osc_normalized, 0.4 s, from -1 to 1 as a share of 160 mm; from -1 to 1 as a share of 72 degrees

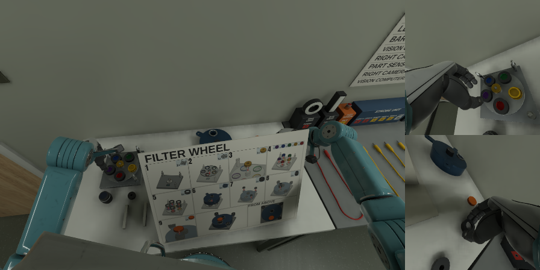R 565 -216 17, 0 0 -100, 69 72 0, 28, tips 15 25 124, 24 69 125, 6 68 125. L 359 389 90, 0 0 -100, -69 -72 0, 34, tips 15 -22 124, 24 -71 125, 7 -71 125. Base. Head 10 52. Camera 121 13 619, 60 11 -79, 18 -98 0

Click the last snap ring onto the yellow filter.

[-0.025, -0.058, 0.269, 0.000, 0.000, 0.000, 0.74, 0.004, 0.017, -0.002, 0.000, -0.017, -0.002, -0.003, -0.008, -0.004, 0.000, 0.000, 0.000, 0.000, 0.000, 0.000, 0.28, 0.000, 0.000, 0.000, 0.000, 0.000, 0.000, 0.000, 0.000, 0.000, 0.000, 0.000, 0.000, 0.000, 0.000]
